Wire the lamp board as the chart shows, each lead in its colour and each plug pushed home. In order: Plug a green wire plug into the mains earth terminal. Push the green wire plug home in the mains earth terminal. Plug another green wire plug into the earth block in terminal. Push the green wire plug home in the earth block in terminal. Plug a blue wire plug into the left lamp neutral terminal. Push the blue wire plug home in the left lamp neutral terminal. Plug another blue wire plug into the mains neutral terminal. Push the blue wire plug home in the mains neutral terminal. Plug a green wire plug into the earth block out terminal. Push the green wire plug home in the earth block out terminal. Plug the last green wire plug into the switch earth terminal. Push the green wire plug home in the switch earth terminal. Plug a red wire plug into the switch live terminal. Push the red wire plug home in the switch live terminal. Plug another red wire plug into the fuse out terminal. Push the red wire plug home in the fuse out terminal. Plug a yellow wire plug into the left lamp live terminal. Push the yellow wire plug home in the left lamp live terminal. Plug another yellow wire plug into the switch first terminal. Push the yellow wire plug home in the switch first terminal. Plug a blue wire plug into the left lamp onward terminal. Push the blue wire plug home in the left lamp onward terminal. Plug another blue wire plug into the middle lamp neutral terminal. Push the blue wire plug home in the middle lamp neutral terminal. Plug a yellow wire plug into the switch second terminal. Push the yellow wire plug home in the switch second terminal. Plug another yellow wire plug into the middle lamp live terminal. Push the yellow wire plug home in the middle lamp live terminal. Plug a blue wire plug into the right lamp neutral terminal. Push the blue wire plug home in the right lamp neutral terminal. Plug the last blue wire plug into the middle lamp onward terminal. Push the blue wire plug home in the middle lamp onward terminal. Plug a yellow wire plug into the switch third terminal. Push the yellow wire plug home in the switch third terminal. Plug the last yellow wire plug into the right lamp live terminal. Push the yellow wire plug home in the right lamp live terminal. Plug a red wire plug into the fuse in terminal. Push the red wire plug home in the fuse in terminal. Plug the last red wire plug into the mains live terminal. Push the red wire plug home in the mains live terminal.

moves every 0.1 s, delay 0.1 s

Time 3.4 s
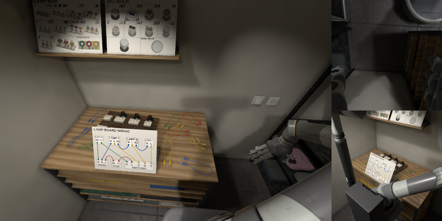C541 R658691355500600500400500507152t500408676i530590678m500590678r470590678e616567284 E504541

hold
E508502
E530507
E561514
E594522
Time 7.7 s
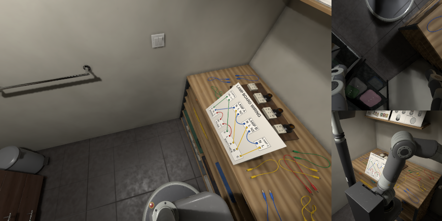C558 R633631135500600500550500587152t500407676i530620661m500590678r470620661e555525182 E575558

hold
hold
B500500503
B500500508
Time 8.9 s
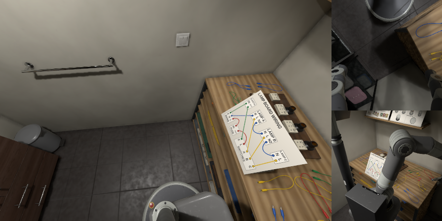C558 R634631135500600500550500587152t500407676i530625657m500590678r470625657e555525182 E575558

B500500557
B500500561
R501500501 B500500565
B500500568
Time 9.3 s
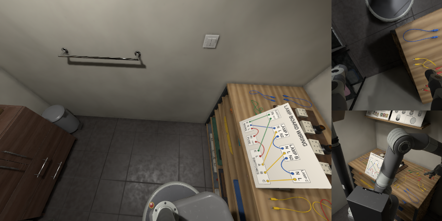C558 R634631135500600500550500587152t500407676i530625657m500590678r470625657e554525182 E575558

B500500572
B500500575
B500500577
B500500579
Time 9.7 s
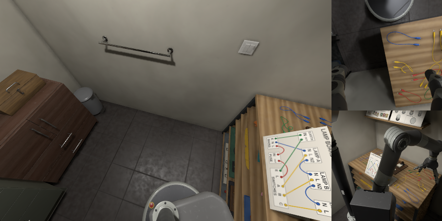C558 R634631135500600500550500587152t500407676i530625657m500590678r470625657e555525181 E575558

B500500581
R500500500500499500500 B500500583
B500500583
B500500583
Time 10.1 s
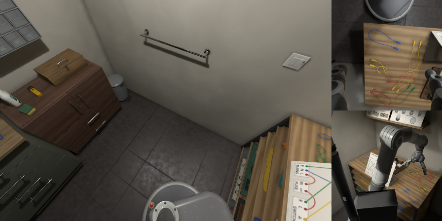C558 R634631135500600500549500587152t500407676i530625657m500590678r470625657e554525181 E575558

B500500584
B500500585
B500500583
B500500581
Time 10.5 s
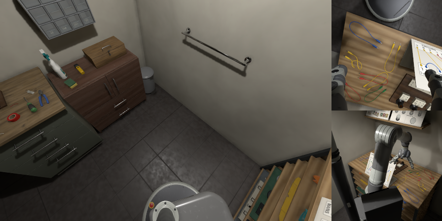C558 R634631135500600500549500587152t500407676i530625657m500590678r470625657e555525182 E575558

B500500580
B500500579
B500500576
B500500573
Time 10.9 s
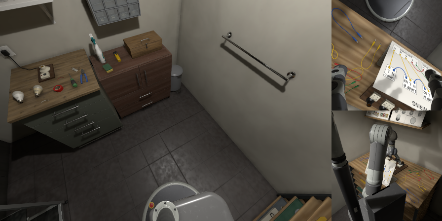C558 R634631135500600500549500587152t500407676i530625657m500590678r470625657e555525181 E575558

B500500570
R499500500 B500500567
B500500562
B500500558
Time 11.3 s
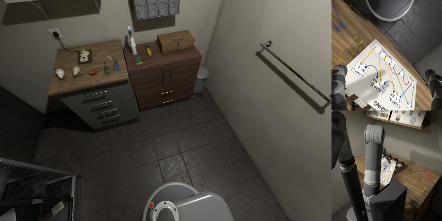C558 R634631135500600500549500587152t500407676i530625657m500590678r470625657e555525181 E575558

B500500554
B500500549
B500500545
B500500540
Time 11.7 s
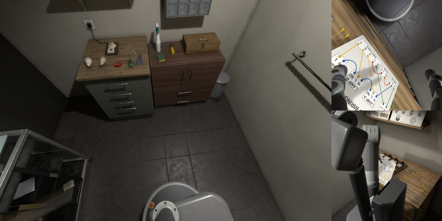C558 R634631135500600500549500587152t500407676i530625657m500590678r470625657e555525182 E575558

R500500499 B500500534
R500500499500501500500 B500500528
B500500523
B500500517
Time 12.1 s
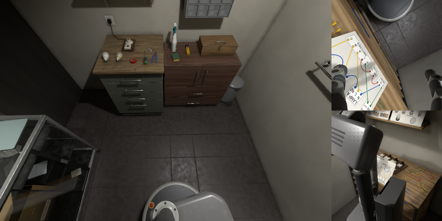C558 R634631135500600500550500587152t500407676i530625657m500590678r470625657e555525182 E575558

R499500499 B500500511
hold
B502500500
B507500496
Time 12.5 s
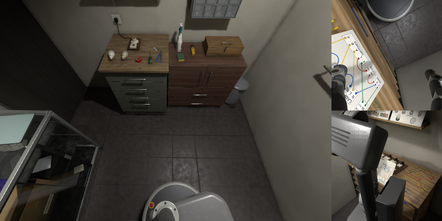C558 R633631135500600500550500587152t500407676i530625657m500590678r470625657e555525182 E575558

B514500491
B521500487
B527500483
B533499479
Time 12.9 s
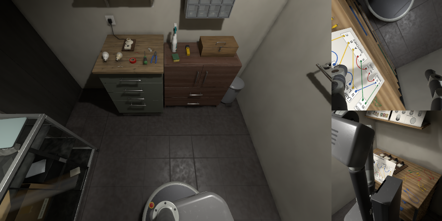C558 R633631135500600500550500587152t500407676i530625657m500590678r470625657e555525182 E575558

B539499476
B545499475
R501500500 B550499471
B554498467
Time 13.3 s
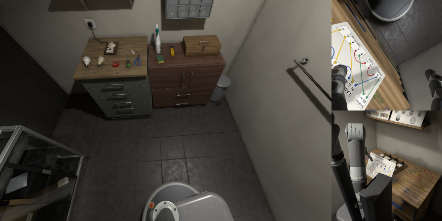C558 R633631135500600500550500587152t500407676i530625657m500590678r470625657e553525182 E575558

B558498465
B562498465
B566498462
B568497460
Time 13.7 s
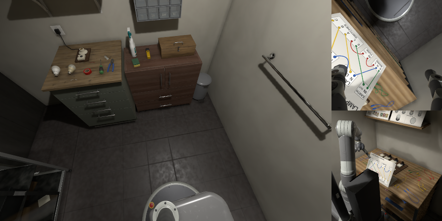C558 R633631134500600500550500587152t500407676i530625657m500590678r470625657e552525181 E575558

B570497459
B570497460
B571497459
B571497459
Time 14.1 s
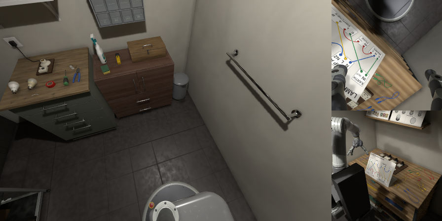C558 R633631134500600500550500587152t500407676i530625657m500590678r470625657e555525182 E575558

B571497459
B569497460
B568497461
B565498463
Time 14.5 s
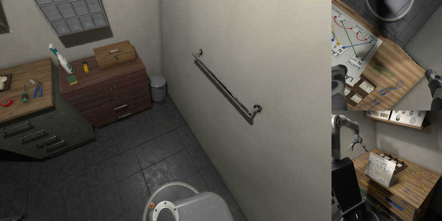C558 R633631134500600500550500587152t500407676i530625657m500590678r470625657e552525181 E575558

B562498464
B558498465
B555498468
B550498471
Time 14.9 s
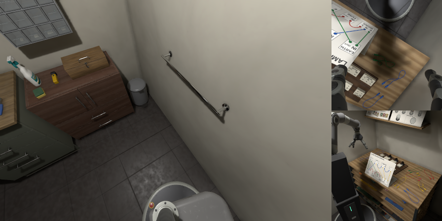C558 R633631135500600500550500587152t500407676i530625657m500590678r470625657e552525182 E575558

B545499474
B539499478
B533499480
B527499484
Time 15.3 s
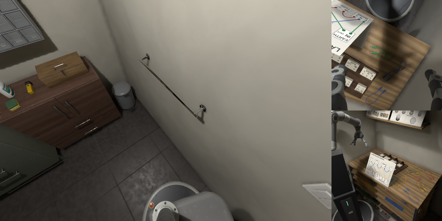C558 R633631134500600500550500587152t500407676i530625657m500590678r470625657e553525182 E575558

B521499489
R500500501 B515499492
B508499495
B502499496
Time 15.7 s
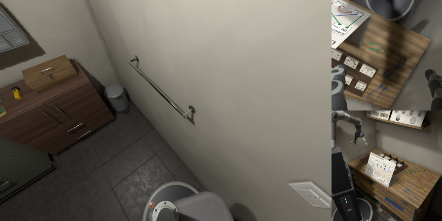C558 R633631135500600500550500587152t500407676i530625657m500590678r470625657e555525182 E575558

B500499491
B500499482
B500499473
R500500499 B499499465
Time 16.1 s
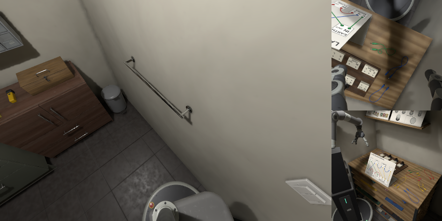C558 R633631135500600500550500587152t500407676i530625657m500590678r470625657e555525182 E575558

B499499458
B500499450
R500500500 B500499444
R500500500 B500499438
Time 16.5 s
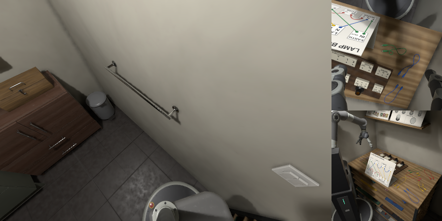C558 R633631134500600500550500587152t500407676i530625657m500590678r470625657e555525182 E575558

B500499433
R499500499 B500499429
B499499425
B499499422
